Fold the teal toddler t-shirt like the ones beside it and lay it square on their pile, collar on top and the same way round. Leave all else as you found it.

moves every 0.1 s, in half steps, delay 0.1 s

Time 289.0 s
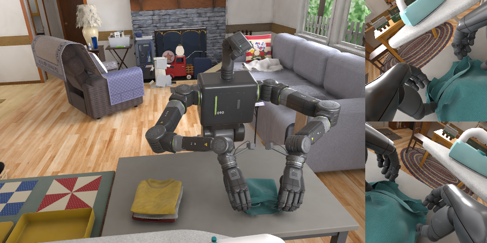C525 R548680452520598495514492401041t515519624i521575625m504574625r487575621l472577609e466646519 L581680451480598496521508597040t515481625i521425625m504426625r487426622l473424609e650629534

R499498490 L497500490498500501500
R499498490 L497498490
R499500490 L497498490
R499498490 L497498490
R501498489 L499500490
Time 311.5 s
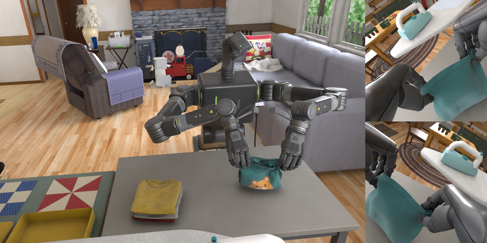C525 R551652475521598502505500400002t516535625i526550626m505554628r487547621l472549609e467632516 L583652470481598507535500594001t516464625i521448626m504448625r488453621l472451610e660615542

hold
hold
hold
hold
hold
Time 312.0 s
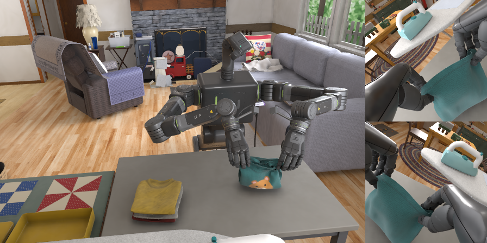C525 R551652475521598502505500400002t516535625i526550626m505554628r487547621l472549609e467632516 L583652470481598507535500594001t516464625i521448626m504448625r488453621l472451610e660615542

hold
hold
hold
hold
hold
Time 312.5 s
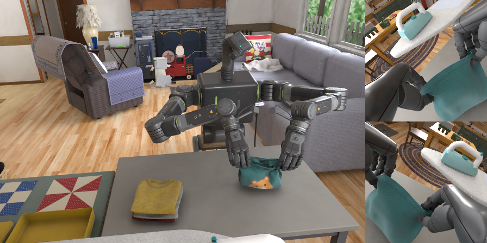C525 R551652475521598502505500400002t516535625i526550626m505554628r487547621l472549609e467632516 L583652470481598507535500594001t516464625i521448626m504448625r488453621l472451610e660615542

hold
R499488502500498500500 L499488502
R496476501502496499500 L497474503502498499500
R493460496502492499500 L492458502504494499500e488474495
R488450493504490499500 L490448501504492499500e481466490
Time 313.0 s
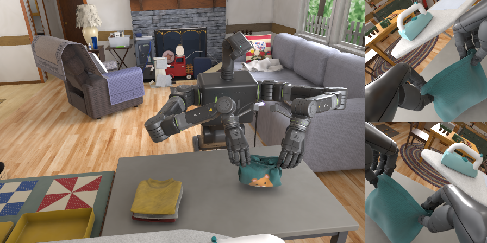C525 R551648474521598503508501400002t517535625i526550626m505554628r487547621l472549609e467630516 L583648470481598508533499594001t516464625i521448626m504448625r488453621l472451610e659612541

R484444488506490498500 L487446499506490498500e479470489
R485450481506490500500 L486450495506490500500e476472488
R485458475506490500500 L485458489506490500500
R484466469506490500500 L485464483506490500500
R482470461506490498500 L483470475508490498500
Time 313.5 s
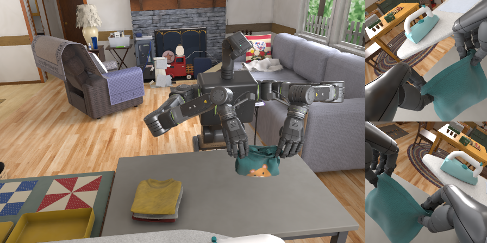C525 R547636468520597511518507402002t517535625i526550626m505554628r487547621l472549609e468624515 L579636467480597512524493597001t516464625i521448626m504448625r488453621l472451610e652605538

R480472456508490498500 L479472468508490498500
R476476448508490500500 L475476459506492500500
R475480443506490500500 L475480453506492500500
R477484442506492500500 L476486448506490500500
R480488445506494500500 L477488452506492500500
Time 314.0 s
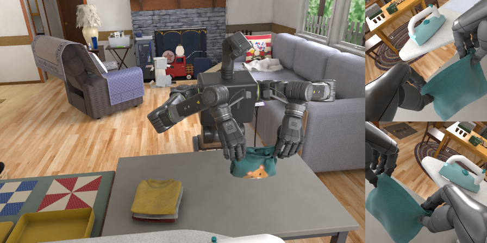C525 R541630454519596520527515405002t517535625i526550626m505554628r487547621l472549609e473619514 L573630455479596518516486598001t516464625i521448626m504448625r488453621l472451610e636601530

R485492456504494501500 L483492465504494501500
R490494471 L490496476502496499500
R495496489 L496498491
hold
hold
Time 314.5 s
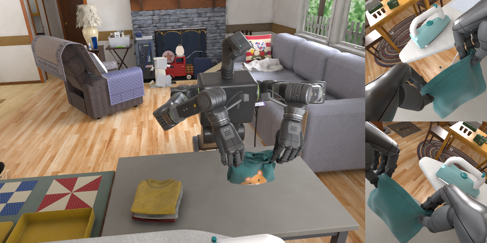C525 R538629446518596523529517406002t517535625i526550626m505554628r487547621l472549609e478616513 L570630449478596520513483598001t515464625i521448626m504448625r488453621l472451610e628601527

hold
hold
L501498502
R501498502
hold
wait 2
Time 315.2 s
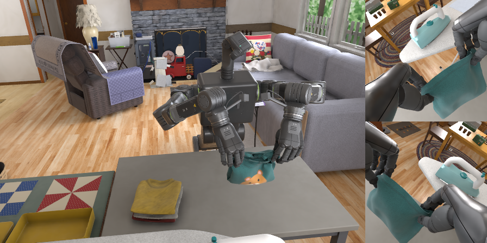C525 R538630446518596523529517406002t517535625i526550626m505554628r487547621l472549609e478616513 L570630449478596519513483598001t515464625i521448626m504448625r488453621l472451610e628601527

L501498502
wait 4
B501495498
B501485494
B502472489
B503460484
B504451481
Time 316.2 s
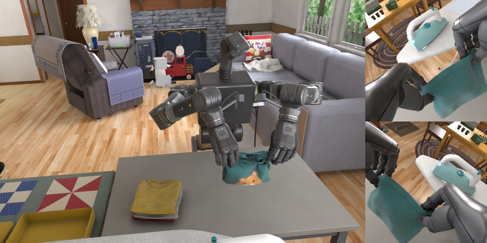C525 R527629445518596522527517405002t517535625i526550626m505554628r487547621l472549609e464616513 L560630448478596520515483597001t515464625i521448626m504448625r488453621l472451610e614601522

B504444478
B504441477
B504441477
B504442477
B503447479
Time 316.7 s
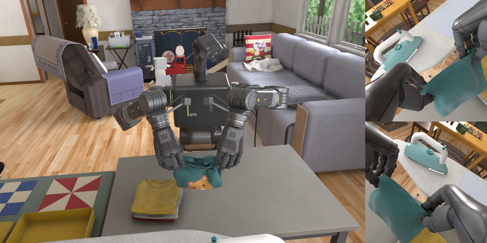C525 R481630444520596521519517403002t517535625i526550626m505554628r487547621l472549609e425616517 L514630443481596522523483596001t516464625i521448626m504448625r488453621l472451610e575601513

B503455482
B503465486
B502477490
B501489496
hold
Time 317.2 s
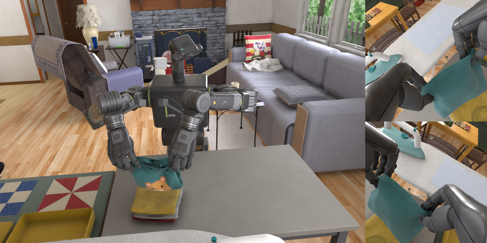C525 R452630445522596519514517402002t517535625i526550626m505554628r487547621l472549609e404616520 L484630442482596523529483594001t516464625i521448626m504448625r488453621l472451610e554601510

hold
hold
L495498503500500500500
hold
hold
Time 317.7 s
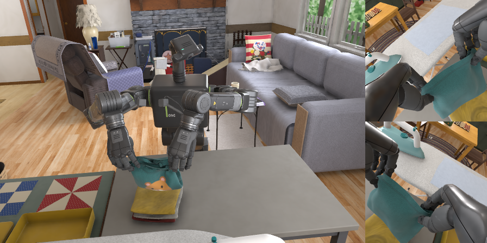C525 R453630445521596519514517402002t517535625i526550626m505554628r487547621l472549609e404616520 L485630442482596523528483594001t516464625i521448626m504448625r488453621l472451610e554601510

hold
hold
hold
R498498501496500501500 L498498501496500501500
R498498499492500502500 L498498499492500502500
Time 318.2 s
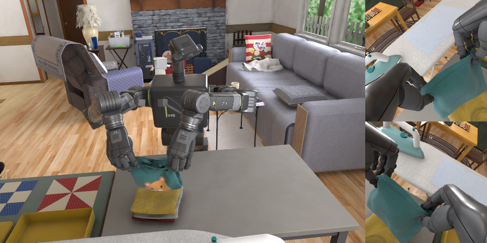C525 R453630444521596519514516402002t517535625i526550626m505554628r487547621l472549609e404616520 L485630442481596522528483594001t516464625i521448626m504448625r488453621l472451610e555601510

R497498495488500503500 L497500497488500503500
R496498493485500504500 L496502493485498504500
R496500493481500505500 L497504490479498506500
R494500491477500506500 L496504491477498506500
R496500493476498504500 L497504490477498506500
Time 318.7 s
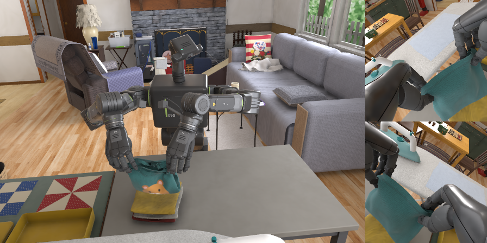C525 R452630442518598505513503401002t517535625i526550626m505554628r487547621l472549609e400619521 L484631439478597508528498596001t516464625i521448626m504448625r488453621l472451610e560603510

R497500495476498504500 L496506493475500507500
R497502497476498504500 L498508494475500507500
R497504497474500505500 L499508496475498507500
R499506498474500505500 L499508498477498506500
R499506498476500504500 L500510500477498506500e522508505
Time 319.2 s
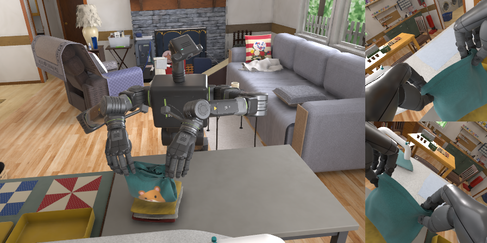C525 R450631439513598483515481403002t517536625i526550626m505554628r487547621l472549609e393625525 L483633436473595486526522594001t516464625i521448626m504448625r488453621l472451610e568607511

R499508498476498504500 L500512500474500505500
R502508499476498504500m499487493 L500510500474500505500
R502508501478498504500i493485493 L502512499478498504500
R503506503480498503500t502530487 L502508501482498503500
R501504504486500502500 L501506502486500504500
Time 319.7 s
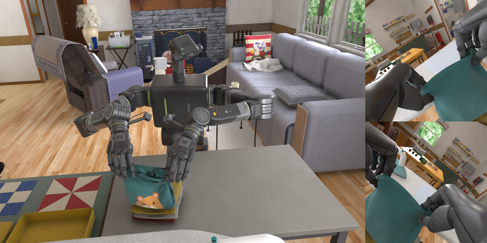C525 R450634437510592463517461409000t517536625i527549625m501553627r487547621l472549609e388631528 L483636435470589465524542587001t516464625i521448626m504448626r488453621l472451610e573611512

R501504504490500503500i492486494 L501502502490500503500
hold
hold
Ri495484493 L501498504
Ri496483493
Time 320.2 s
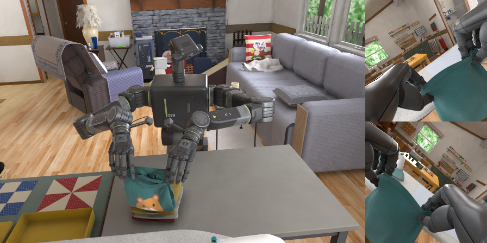C525 R450634437509590457518456412000t515536625i524551626m501552627r487547621l472549609e387632529 L483637435469586460524547585001t516464625i521448626m504448626r488453621l472451610e574612512

L501498502
hold
L501498502
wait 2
R499498496 L501498498498500501500
R499498490498500499500 L502498491
